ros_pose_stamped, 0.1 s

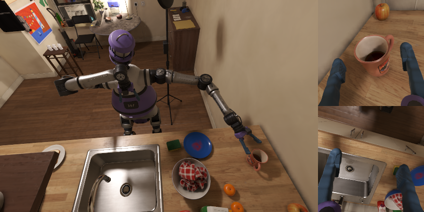R 305 47 335, 0 0 -100, 0 100 0, 100. L 595 788 128, 77 50 -41, 54 -84 0, 100. Camera 925 241 1004, -63 -1 -78, 6 100 -6
right_pose: {position: {x: 0.3047, y: 0.0471, z: 0.3347}, orientation: {x: 0.000, y: 1.000, z: 0.000, w: 0.000}}
right_gripper: {position: 0.1000}
left_pose: {position: {x: 0.5948, y: 0.7876, z: 0.1278}, orientation: {x: -0.805, y: -0.238, z: -0.522, w: 0.154}}
left_gripper: {position: 0.1000}

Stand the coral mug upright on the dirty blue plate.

right_pose: {position: {x: 0.3046, y: 0.0467, z: 0.3350}, orientation: {x: 0.000, y: 1.000, z: 0.000, w: 0.000}}
left_pose: {position: {x: 0.6121, y: 0.7988, z: 0.1128}, orientation: {x: -0.805, y: -0.238, z: -0.522, w: 0.154}}
